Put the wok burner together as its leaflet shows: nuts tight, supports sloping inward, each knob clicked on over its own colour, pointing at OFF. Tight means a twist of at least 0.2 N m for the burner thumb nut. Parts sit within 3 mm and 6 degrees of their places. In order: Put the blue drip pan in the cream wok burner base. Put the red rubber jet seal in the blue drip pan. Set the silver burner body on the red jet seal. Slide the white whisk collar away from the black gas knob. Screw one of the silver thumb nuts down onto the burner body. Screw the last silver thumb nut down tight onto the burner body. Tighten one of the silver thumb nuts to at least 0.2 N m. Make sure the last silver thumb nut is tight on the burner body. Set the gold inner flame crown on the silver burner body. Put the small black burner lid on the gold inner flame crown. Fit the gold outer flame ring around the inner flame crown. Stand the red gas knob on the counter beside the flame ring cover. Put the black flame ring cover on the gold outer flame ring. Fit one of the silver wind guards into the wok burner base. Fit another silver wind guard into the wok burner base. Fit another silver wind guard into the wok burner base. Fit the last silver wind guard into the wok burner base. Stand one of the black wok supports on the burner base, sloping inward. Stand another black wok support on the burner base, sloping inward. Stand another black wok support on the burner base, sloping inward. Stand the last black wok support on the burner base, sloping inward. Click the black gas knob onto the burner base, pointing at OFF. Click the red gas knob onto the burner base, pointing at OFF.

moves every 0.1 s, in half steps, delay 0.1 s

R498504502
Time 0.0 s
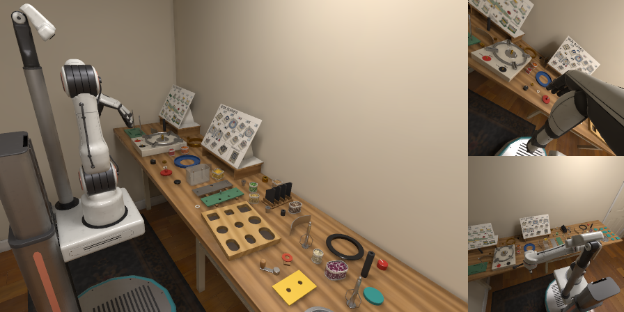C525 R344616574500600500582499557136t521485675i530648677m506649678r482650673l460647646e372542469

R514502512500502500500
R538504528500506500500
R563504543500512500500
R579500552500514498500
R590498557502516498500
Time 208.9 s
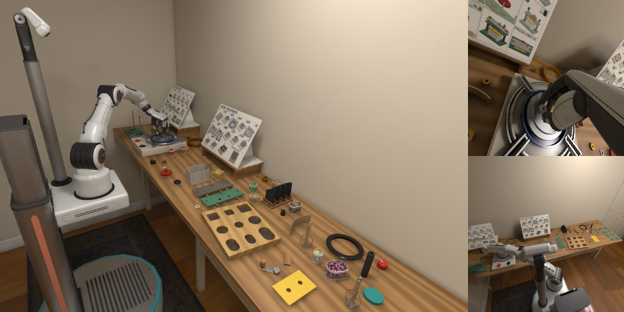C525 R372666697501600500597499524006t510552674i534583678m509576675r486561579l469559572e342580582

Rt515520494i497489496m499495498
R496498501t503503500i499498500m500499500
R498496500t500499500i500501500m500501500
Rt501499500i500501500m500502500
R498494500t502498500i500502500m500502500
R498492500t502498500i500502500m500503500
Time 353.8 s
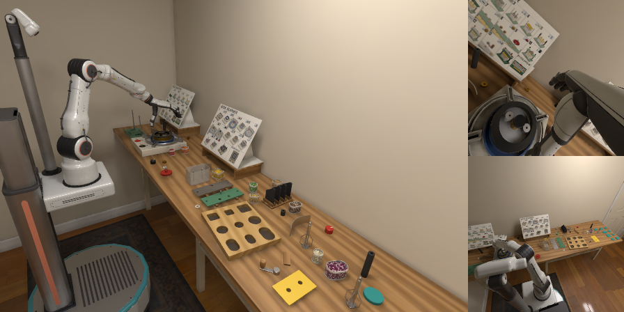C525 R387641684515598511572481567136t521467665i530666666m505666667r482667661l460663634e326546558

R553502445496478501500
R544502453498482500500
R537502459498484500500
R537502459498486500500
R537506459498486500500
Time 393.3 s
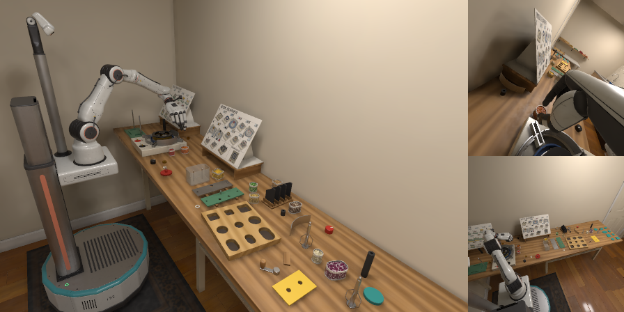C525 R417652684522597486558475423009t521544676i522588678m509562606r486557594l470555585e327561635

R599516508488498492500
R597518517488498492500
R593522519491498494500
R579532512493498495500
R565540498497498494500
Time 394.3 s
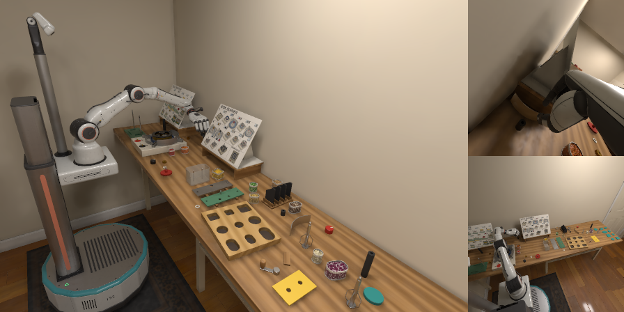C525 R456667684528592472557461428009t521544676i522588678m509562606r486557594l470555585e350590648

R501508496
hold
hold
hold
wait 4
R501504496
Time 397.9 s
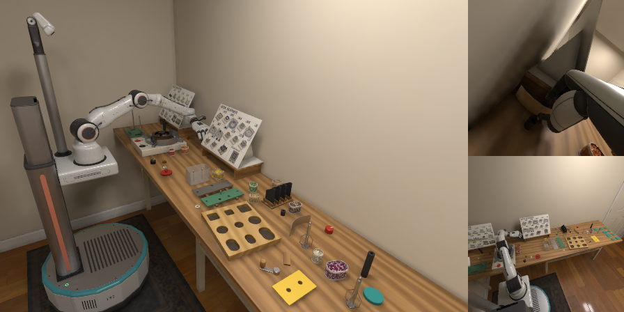C525 R461681680528592472556461427009t521544676i522588678m509562606r486557594l470555585e354598648

hold
Rt500504500i500496500
Rt500504500i500496500
Rt500504500i500496500
Rt500504500i501495500
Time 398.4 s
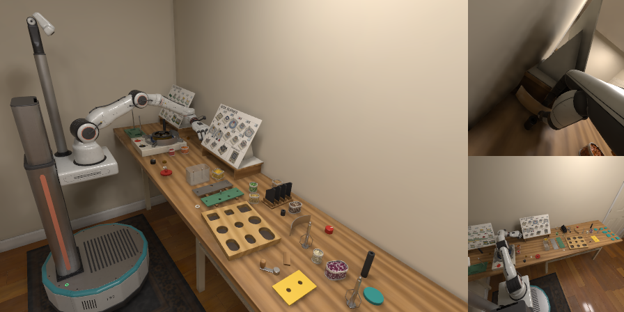C525 R461681680528592472556461427000t522552676i523581678m509562605r486557594l470555585e354598648

Rt500504500i501496500
Rt500504500i501495500
Rt500504500i500498500
Rt500506498i501493498m500500499r500501498l500500499
Rt501514495i502485494m500500495r500500496l501500496
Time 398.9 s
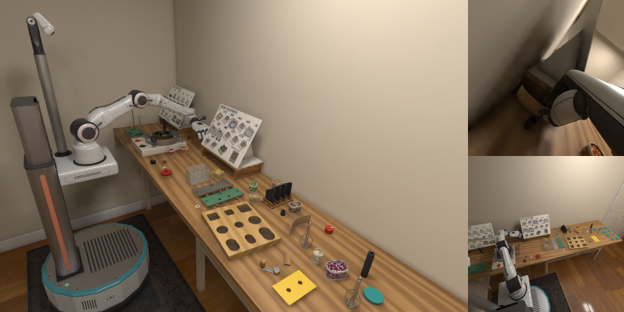C525 R461681680528592472556461427000t522555677i523578679m509562605r486557594l470555585e354598648

Rt502520492i504479491r500500496
Rm500500495r500500496l501501496
Rt502521492m500500496r500500496l501501496
Ri502481492m500500496r500500496
Rm500500496r500501496l500501497
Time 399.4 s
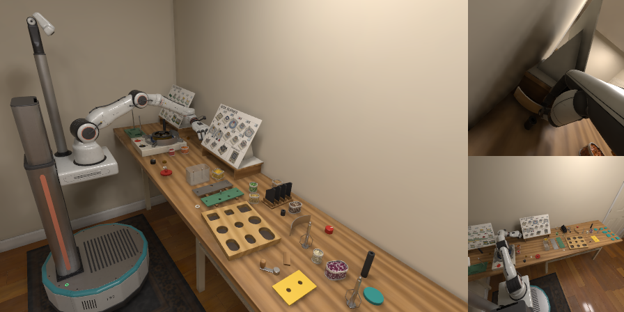C525 R461681680528592472556461427000t522557676i525575678m509562598r486557587l470556578e354598648

R498496498m500500496r500501496l500501497
R494482501t502520492m500500496r500501496l500501497
R491468504m500500496r499501497l500501497
R485460507
R479462508m500501497r499502498l500501498
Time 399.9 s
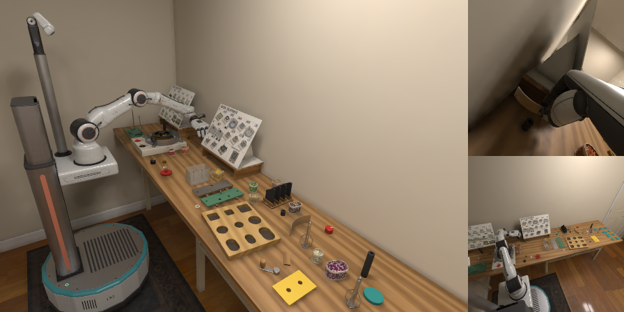C525 R460676681528592472556461427000t522557676i525575678m509562591r486558582l469558573e353595648

R476462511
R476462513
R479464510t503520492m500501500r500502499l500501500
R483470505
R490482502
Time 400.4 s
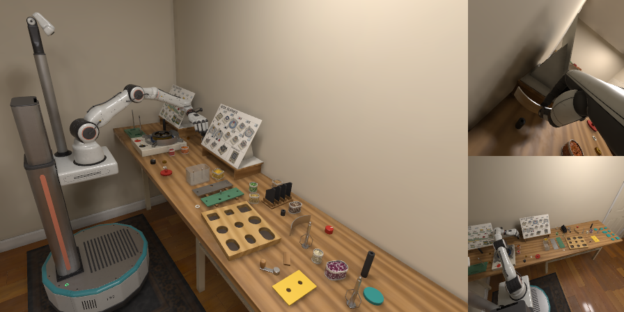C525 R454666684528592472556461427000t522557676i525575678m509564589r486560580l469560572e349589648

hold
hold
hold
R497500496
hold
hold
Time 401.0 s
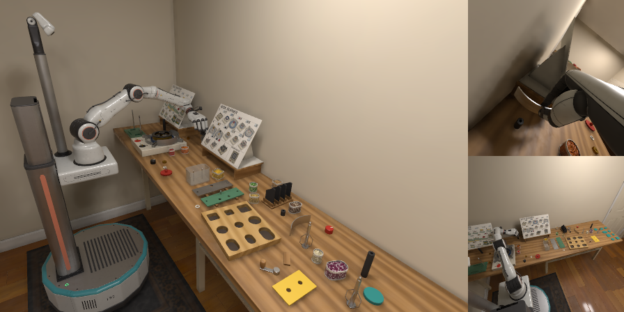C525 R453664684528592472556461427000t522557676i525575678m509564589r486561580l469560572e348588648

hold
R481482495502502500500
R460464493504504501500
R443446490507504503500t504521493
R435446488507504505500
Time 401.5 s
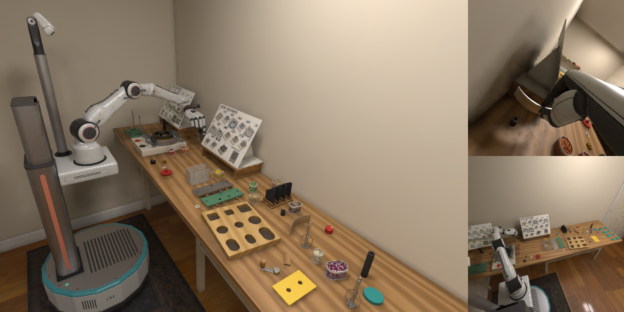C525 R448659684527593474555463425000t522557676i525575678m509564589r486561580l469560572e346584646

R424450486507504507500
R414460484507506507500
R403476479507506507500
R396488477505506507500
R394490477505506505500
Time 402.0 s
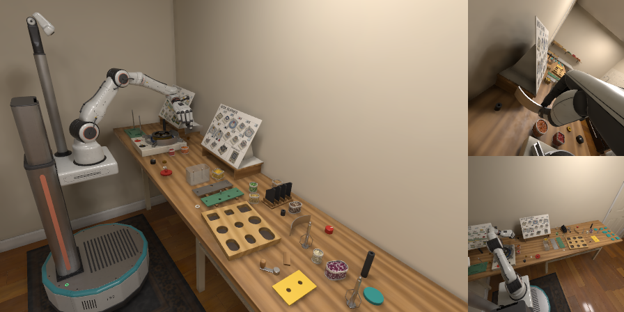C525 R424649680522595480554471421000t522557676i525575678m509564589r486561580l469560572e333566637

R394490479505506507500
R392490486505506507500
R392492498505506507500
R397494517505504507500
R403496534505504505500
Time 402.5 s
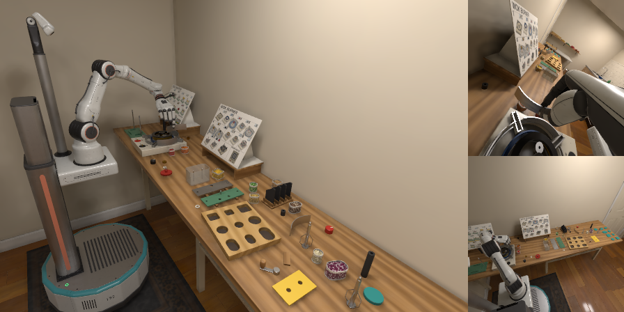C525 R395646678518597485551478417000t522557676i525575678m509564589r486561580l469560572e319554628

R410500553503504506500
R417510568503504506500
R420516574
R421516578503502504500
R422516573
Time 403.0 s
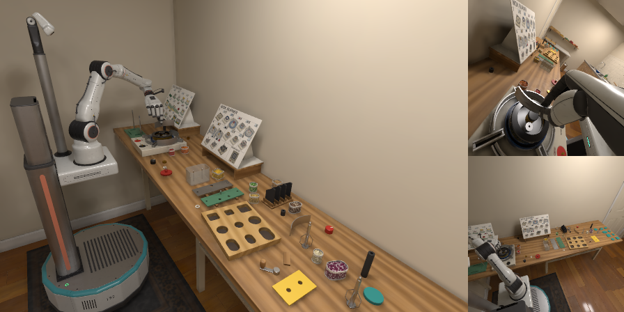C525 R372645696516598487550481415000t522557676i525575678m509564589r486561580l469560572e312556633

R425512569505500503500
R437534556505500503500
R457558541t505521492
R480562522503500504500
R495550505
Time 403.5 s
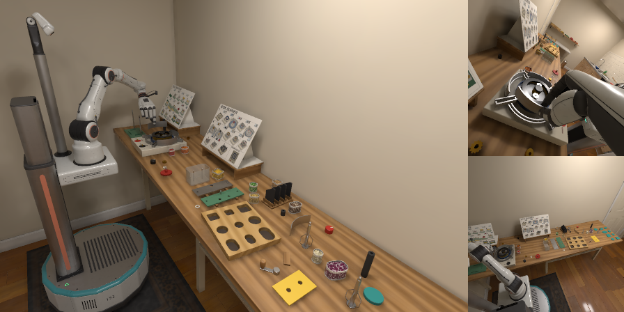C525 R355655711515598488549482415000t522557676i525575678m509564589r486561580l469560572e308565646

R502530498
hold
hold
hold
hold
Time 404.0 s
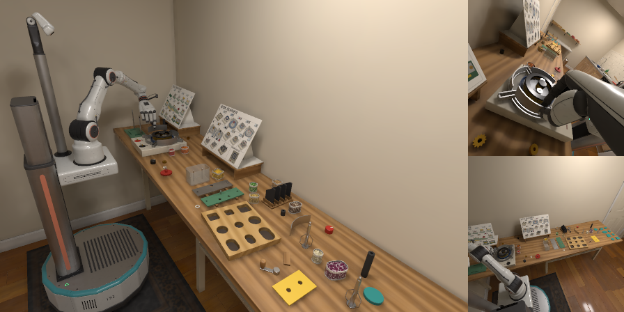C525 R356660712513599489549484415000t523557676i525575678m509564589r486561580l469560572e308566649

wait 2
R499504496
R499508494
R501510492498500500500
R501510494
R501512494498500502500
